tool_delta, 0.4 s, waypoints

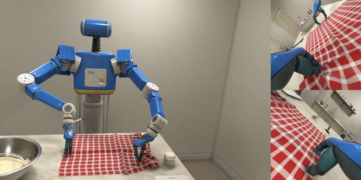R -317 653 1169, 1 100 0, 17 0 -99, 54, tips 15 12 124, 21 81 125, 4 82 126. L 73 652 1135, 1 100 -6, 87 2 50, 0, tips 15 -40 125, 22 -51 126, 4 -46 125. Base. Camera 672, 2 23 97, 100 -8 0

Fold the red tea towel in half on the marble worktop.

R500500505501499499501t500500500i500500500m500500500 L500500500500500500500t505464480i497525487m502512493 B500500500
